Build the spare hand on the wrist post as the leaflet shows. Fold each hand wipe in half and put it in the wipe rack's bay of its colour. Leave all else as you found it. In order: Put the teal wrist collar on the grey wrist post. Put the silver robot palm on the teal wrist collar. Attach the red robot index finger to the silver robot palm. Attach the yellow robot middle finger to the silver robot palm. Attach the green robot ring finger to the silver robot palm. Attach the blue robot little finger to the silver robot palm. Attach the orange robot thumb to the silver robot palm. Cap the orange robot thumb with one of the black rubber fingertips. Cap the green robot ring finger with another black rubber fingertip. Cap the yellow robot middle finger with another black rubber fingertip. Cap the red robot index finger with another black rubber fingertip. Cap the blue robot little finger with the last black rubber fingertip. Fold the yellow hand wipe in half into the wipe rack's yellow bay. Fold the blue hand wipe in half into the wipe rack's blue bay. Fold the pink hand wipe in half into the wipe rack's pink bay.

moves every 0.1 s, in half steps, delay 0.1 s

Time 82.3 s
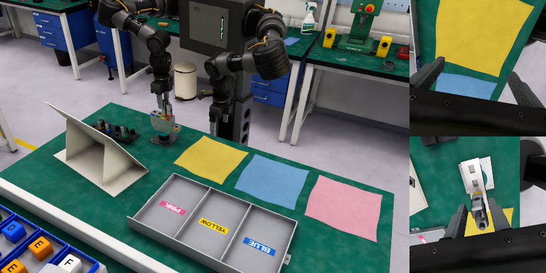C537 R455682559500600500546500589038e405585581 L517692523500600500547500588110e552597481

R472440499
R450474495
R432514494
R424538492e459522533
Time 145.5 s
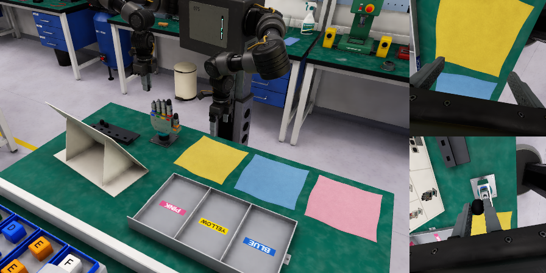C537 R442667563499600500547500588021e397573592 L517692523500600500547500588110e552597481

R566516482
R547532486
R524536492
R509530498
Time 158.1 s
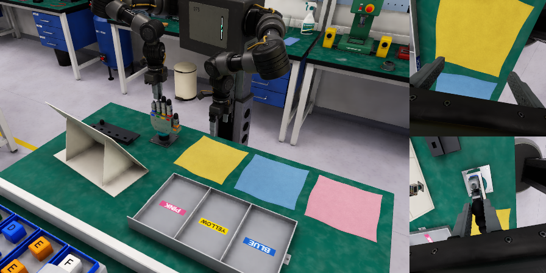C537 R449676563500600500547500588021e400582587 L517691524500600500547500588110e552597481

hold
R498502500
R496502499
R498504500
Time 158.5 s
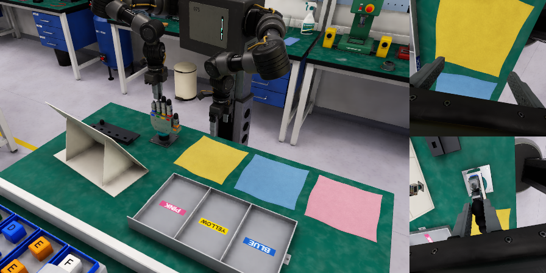C537 R449677563500600500547500588021e399582587 L517692524500600500547500588110e552597481

R500506500
R500508500
R500508500
R500508502
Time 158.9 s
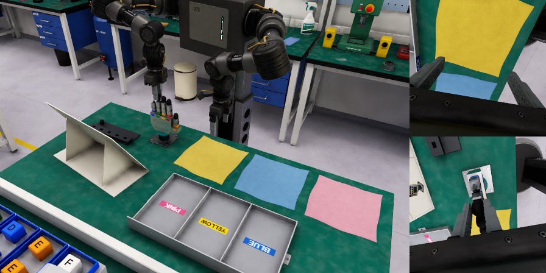C537 R449678562500600500547500588021e399583587 L517691524500600500547500588110e552597481

R500508502
R500510502
R500510500
R500512500
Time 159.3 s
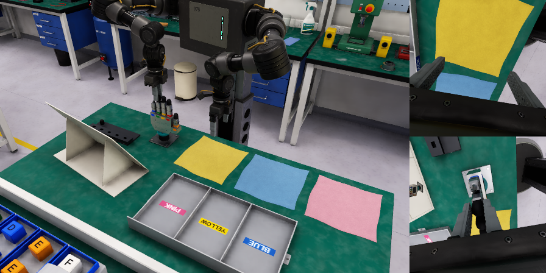C537 R449679563500600500547500588021e399584586 L517691524500600500547500588110e552597481

R500514502
R500516502
R500514502
hold
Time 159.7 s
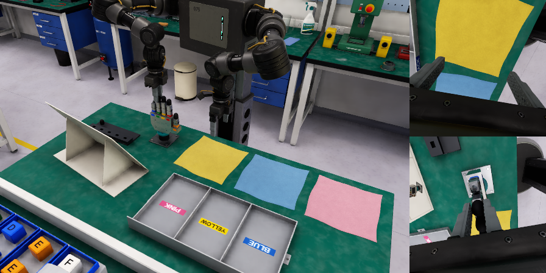C537 R449680563500600500547500588021e399585586 L517691524500600500547500588110e552597481

hold
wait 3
R500506500
R500500500500500500514
R500500502500500500513
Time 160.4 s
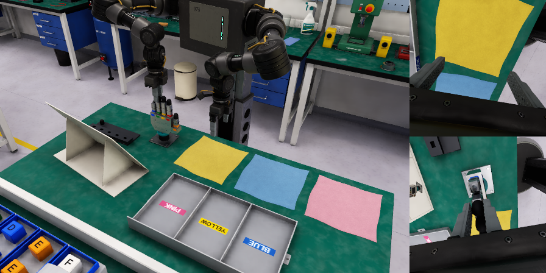C537 R449680563500600500547500588021e399585586 L517692524500600500547500588110e552597481

hold
hold
R500498500
hold
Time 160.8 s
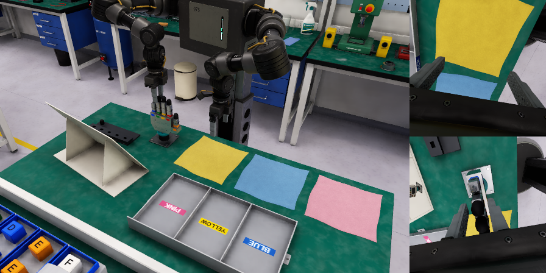C537 R449680563500600500547500588034e399585586 L517691524500600500547500588110e552597481

hold
hold
R500488500
R500472502
R493456503
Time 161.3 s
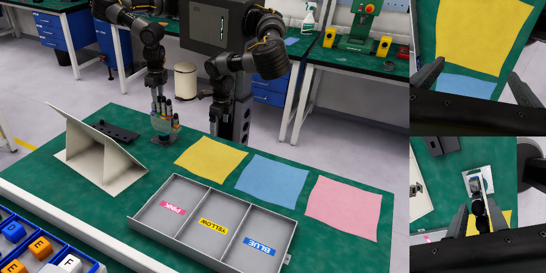C537 R449678563500600500547500588034e399583587 L517692523500600500547500588110e552597481

R482448507
R457460514e472462542
R433482524
R420502528
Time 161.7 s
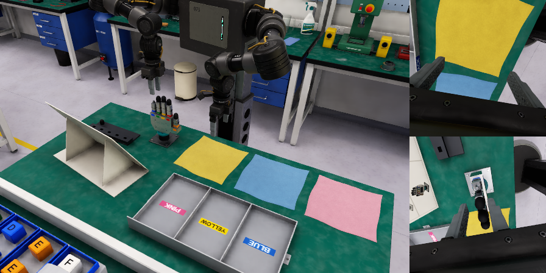C537 R443670565500600500547500588034e393576595 L517692523500600500547500588110e552597481

R415514529
R417518530
R419518530
R419518530e462510564
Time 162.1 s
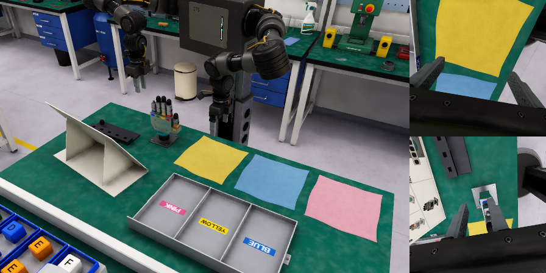C537 R425672571500600500547500588034e382579609 L517691524500600500547500588110e552597481

R419518530
R417518530
R417518532
R419516530
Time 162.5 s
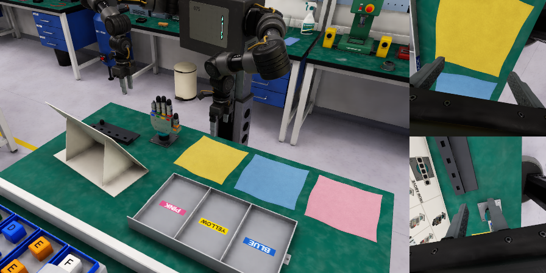C537 R408676577500600500547500588034e375582623 L517692524500600500547500588110e552597481

R419516532
R419516530
R419518530e489508549
R422526528
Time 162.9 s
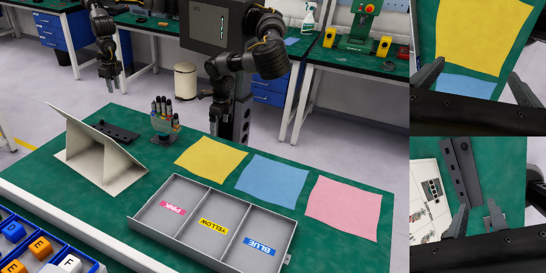C537 R391679583501600500547500588034e371585636 L517691524500600500547500588110e552597481

R426536525500500502503
R439554521
R457570514
R465578512500500500495
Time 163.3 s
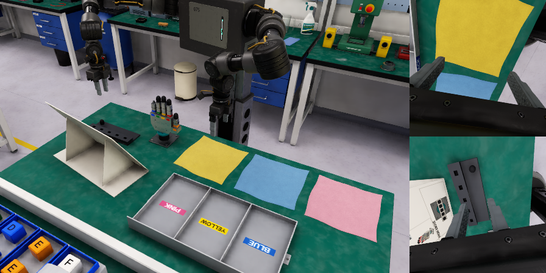C537 R376689588500600500547500588037e370591641 L517691524500600500547500588110e552597481

R470582509
R474586507500500502500e501548486
R479588506e503556484
R487586504e505566493
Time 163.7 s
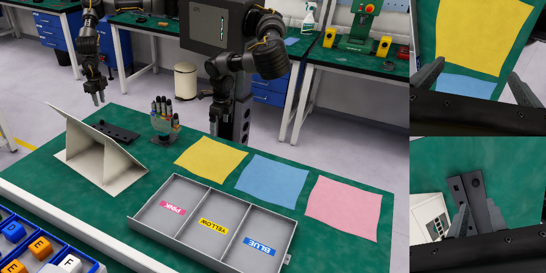C537 R370707590500600501547499588032e370602638 L517692524500600500547500588110e552597481

R493586503
R498578502
R500570500
R502550500
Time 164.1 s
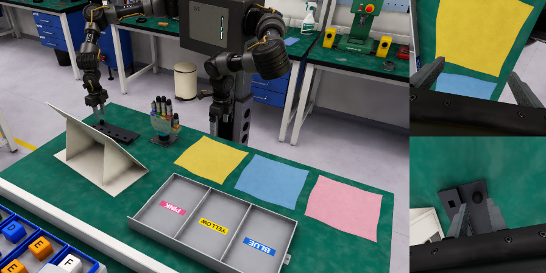C537 R369724590500600501547499588032e372615635 L517692524500600500547500588110e552597481

R502536500
R500518500
hold
hold
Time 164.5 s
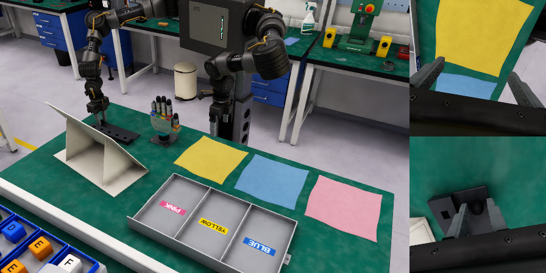C537 R369731590500600500547500588032e373618634 L517691524500600500547500588110e552597481

hold
R500500500500500500493
hold
hold
R502500500500500500493
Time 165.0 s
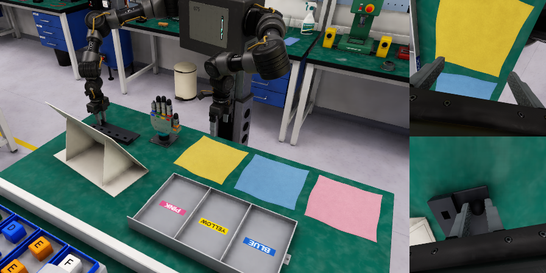C537 R369731590500600500547500588025e373618634 L517691524500600500547500588110e552597481

hold
R500500500500500500493
hold
R500498500500500500493
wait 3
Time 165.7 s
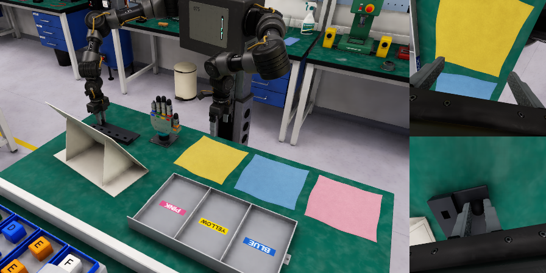C537 R369730590500600500547500588021e373618634 L517691524500600500547500588110e552597481

R500488502
R500474502
R500456500
R500440500
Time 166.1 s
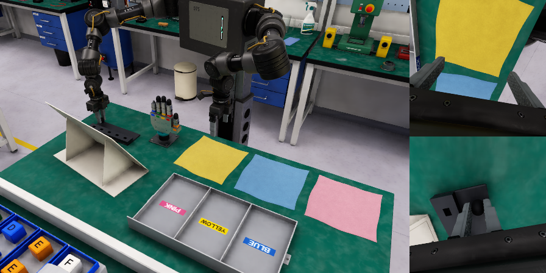C537 R369725590499600500547500588021e372615636 L517692524500600500547500588110e552597481

R502428500
R502418500e491444519
R502414500e491442515
R500414500e495444517
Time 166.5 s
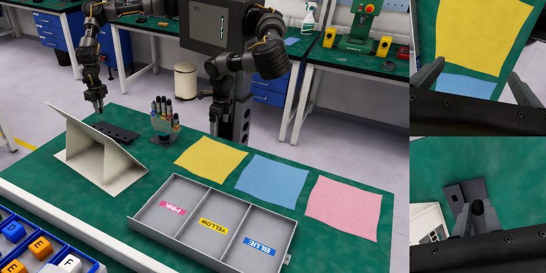C537 R369709590499600500547500588021e369604640 L517692524500600500547500588110e552597481

R500414500e497448518
R500414500
R500418502
R500416498
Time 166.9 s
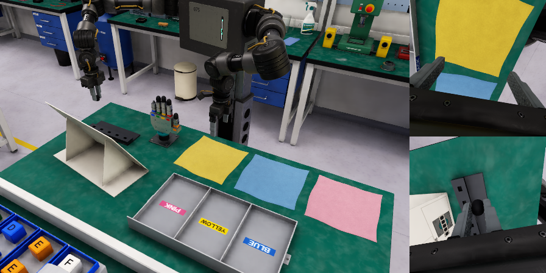C537 R369691590499600500547500588021e369593645 L517691524500600500547500588110e552597481

R509418498
R520422493
R541442485
R563464477e509462471
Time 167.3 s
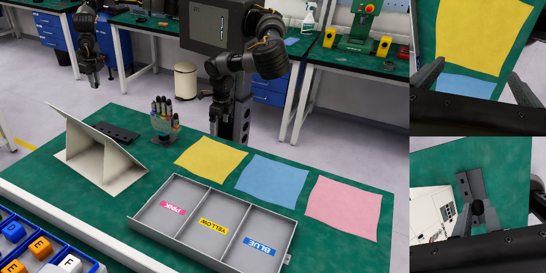C537 R373675589499600500547500588021e369585646 L517691524500600500547500588110e552597481

R576482473e511462459
R580492472e511474453
R580496472
R580498474
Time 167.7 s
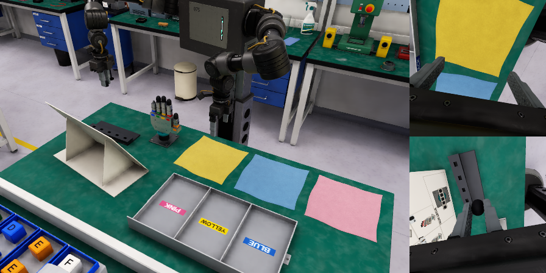C537 R390673583499600500547500588021e372580636 L517691523500600500547500588110e552597481

R582498474
R582498472
R580498472
R582500472e526492436
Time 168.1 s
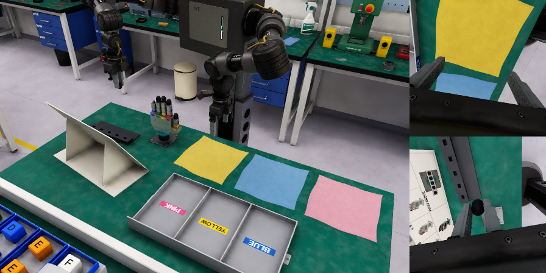C537 R407672578499600500547500588021e375580624 L517691524500600500547500588110e552597481

R582498472e531492432
R582498474e533494433
R582498474e535496431
R580500472e539498430
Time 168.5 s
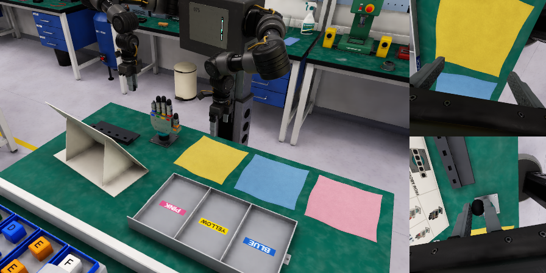C537 R424672572499600500547500588021e383578609 L517691524500600500547500588110e552597481

R580500472e543500431
R578504474e544504435
R565518479e539516444
R548534484e531528455
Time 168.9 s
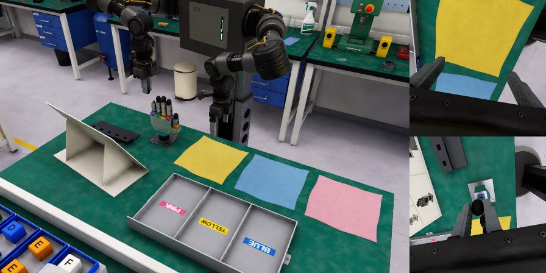C537 R440674567499600501547500588021e392579595 L517692523500600500547500588110e552597481

R526538493498502498500e517530473
R511532498e506524487
R500516500e501514496
Re500508500
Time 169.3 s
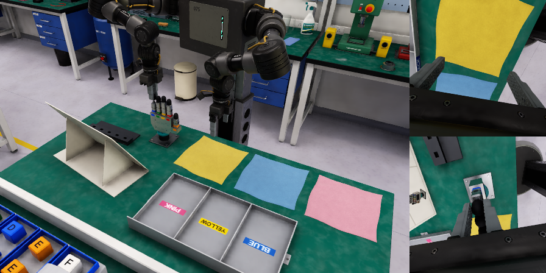C537 R443680566500600500548500588021e395584591 L517692524500600500547500588110e552597481

R500498500
hold
hold
hold
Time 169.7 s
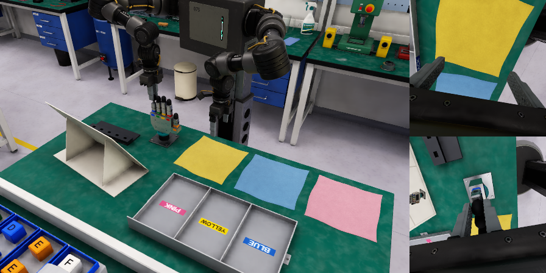C537 R443680566500600500548500588021e394585591 L517691524500600500547500588110e552597481

hold
R498502500
R496502497
R498504498
R500506500
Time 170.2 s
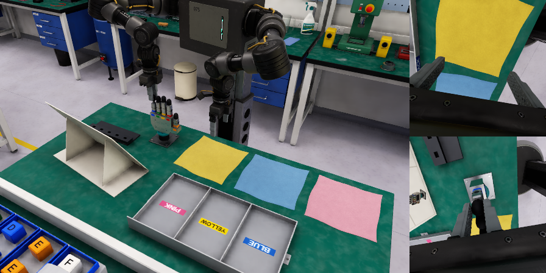C537 R443680566500600500548500588021e394585591 L517691524500600500547500588110e552597481

R500506502
R500506502
R500506502
R500508500
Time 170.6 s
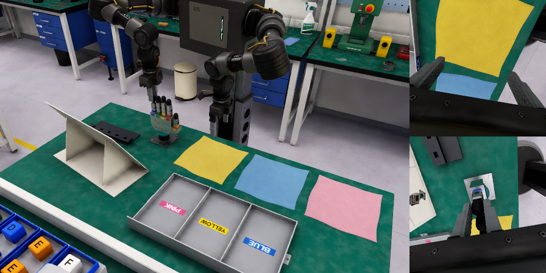C537 R443682566501600500547500588021e394586591 L517691524500600500547500588110e552597481

R500508500
R500510500
R500510502
R500512502
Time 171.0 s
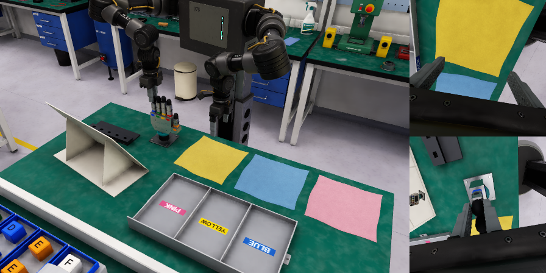C537 R443683566500600500547500588021e394587591 L517691524500600500547500588110e552597481

R500514500
R500514500
R500514500
R500512500
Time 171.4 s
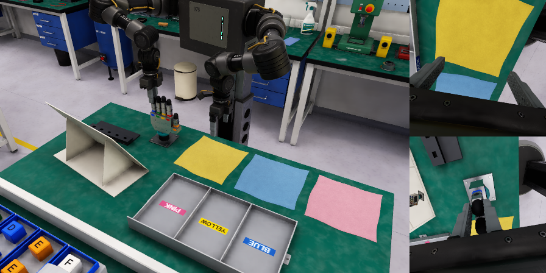C537 R443684566500600500547500588021e394588591 L517691524500600500547500588110e552597481

hold
R500512502
hold
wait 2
R500506500
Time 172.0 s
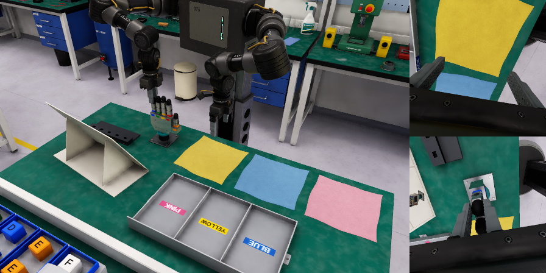C537 R443684566500600499547500588021e394588591 L517691524500600500547500588110e552597481

R500502500502500500515
R500500500
hold
hold
R500498502
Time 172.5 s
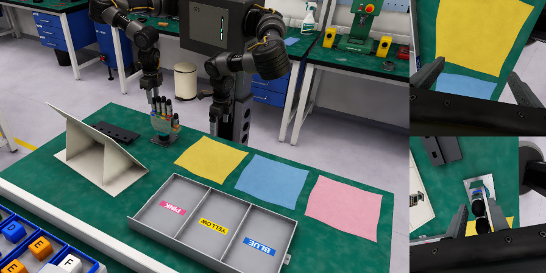C537 R443684566500600500547500588036e394588591 L517692523500600500547500588110e552597481

R500486502
R498470500
R498452498
R502442500500500500515
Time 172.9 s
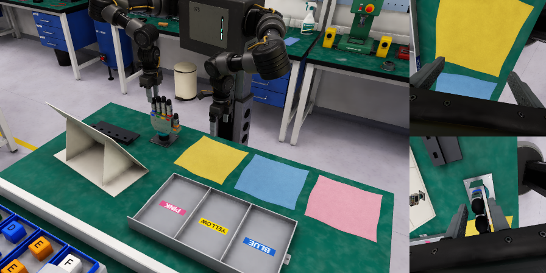C537 R442680566500600500548500588036e394584592 L517691523500600500547500588110e552597481

R502436502
R500438500500500500524
R500448500e504454513
R500462500e504462511
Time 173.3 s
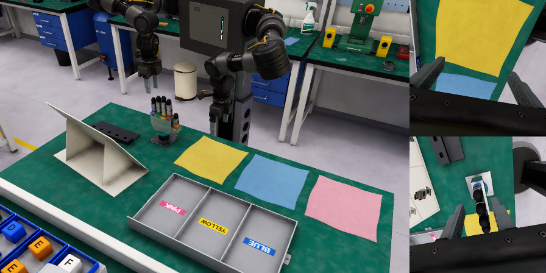C537 R443667566500600500547500588059e394573595 L517691524500600500547500588110e552597481

R500480500
hold
hold
hold
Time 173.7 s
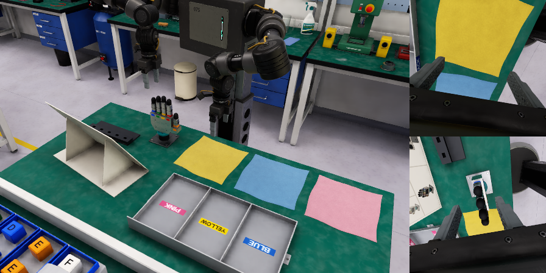C537 R443663566500600500547500588060e395571596 L517691524500600500547500588110e552597481

B500500503
B500500511
B500500523
B500500535
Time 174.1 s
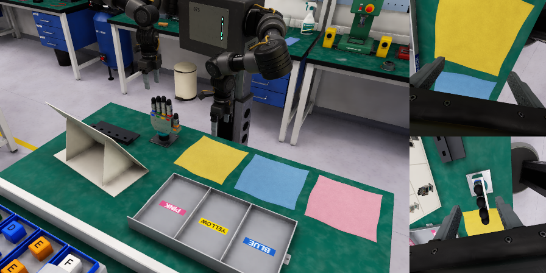C537 R444663563500600500545500590060e396571591 L520691524500600500544500590110e557597482

L504500499 B500500545
B500500555
R502498498 B500500562
L502500500 B500500570
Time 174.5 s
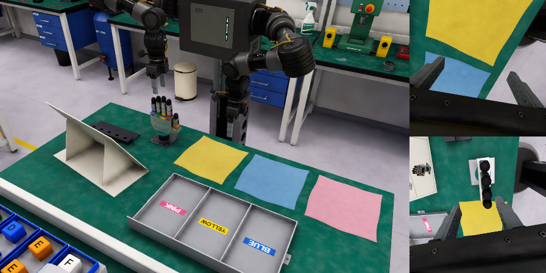C537 R456663551500600500530500595060e404571571 L537691524500600500529500596110e580597489

R502498500 B500500574
B500500577
R502500500 B500500577
B500500577
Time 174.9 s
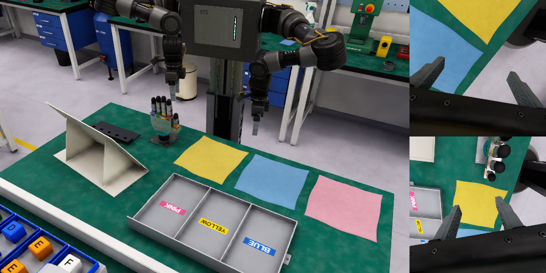C537 R476663537500600500507500600060e420571545 L561692530500600500507500600110e611597505

B500500573
B500500570
B500500564
B500500554
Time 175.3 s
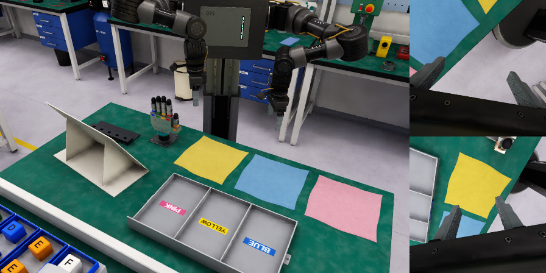C537 R496663529500600500486500599060e440571525 L582692540500600500486500599110e635597526

B500500544
B500500535
R496500501 B500500523
L496500499 B500500511
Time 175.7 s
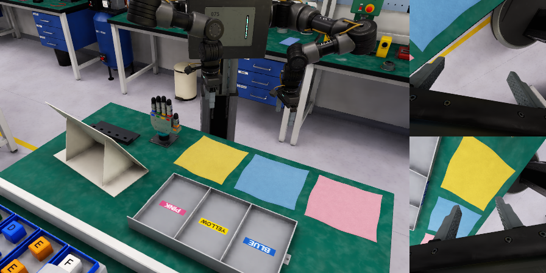C537 R508663527500600500475500597060e452571516 L591692546499600500475500597110e645597539

hold
R496500499
hold
hold
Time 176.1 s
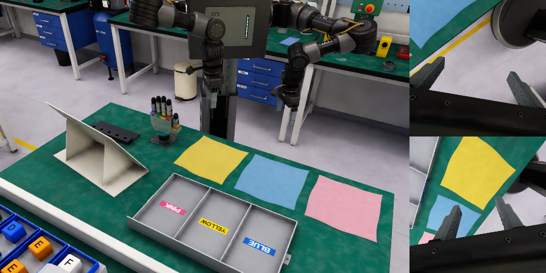C537 R507663527500600500475500597060e452571516 L591692547500600500474500597110e646597539

hold
R497506504500504502500 L493502495500504502500
R491514506500508502500 L482506489500508502494
R484524509501512504500e504504499 L469510482501512504500
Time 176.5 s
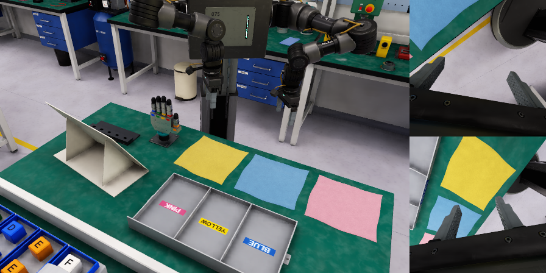C537 R507664527499600500478500597060e452572516 L590692546499600500477500597110e645598539

R480534511501514504500e510498500 L458512474501514504488
R479540514501518506500e511508496 L451514467501518506500
R477544516501522506500e508526491 L445516466501522506494
R474546518501524508500 L443516465501524508500
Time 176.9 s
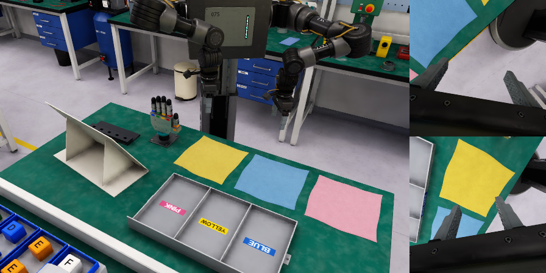C537 R502672530495600501491498600060e454574515 L580695539495600502490498599092e638601534

R474546518501522508500 L442516463501524508494
R472548517503522507500 L442518463501522508500
R474550518503522507500 L440518463501522508494
R475550514501522508500 L441518465501522508500
